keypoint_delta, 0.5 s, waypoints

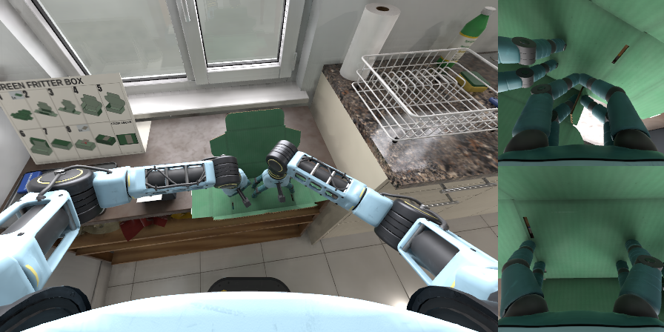R 85 646 337, -2 100 9, -99 0 -14, 112, tips 18 -71 128, 19 69 129, -19 65 131, -19 -66 130. L -41 619 333, 7 94 34, -84 24 -49, 0, tips 19 2 130, 19 -7 130, -19 -7 132, -19 6 129. Base. Head 0 56. Camera 1399, 0 83 56, 100 0 0

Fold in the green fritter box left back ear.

R502513499496499501504500505t500504502i500497502m500503499r500499499 L511536471492481545495480539t500479486i500532477m500534475r500470479 B500500500
